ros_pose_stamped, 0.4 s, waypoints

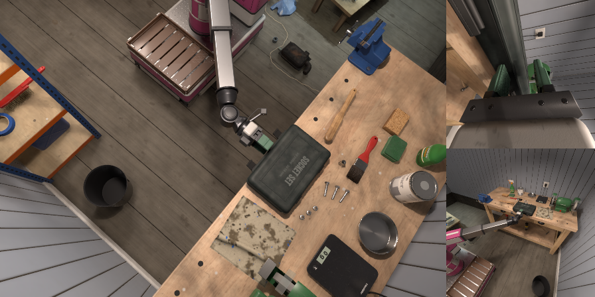R 613 850 53, 0 100 0, 0 0 100, 46. Camera 1005 840 1081, -26 -10 -96, -64 76 9
pose: {position: {x: 0.6126, y: 0.8500, z: 0.0528}, orientation: {x: 0.001, y: 0.708, z: 0.706, w: 0.002}}
gripper: {position: 0.0460}

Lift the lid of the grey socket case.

pose: {position: {x: 0.6125, y: 0.8592, z: 0.0542}, orientation: {x: 0.001, y: 0.708, z: 0.706, w: 0.002}}
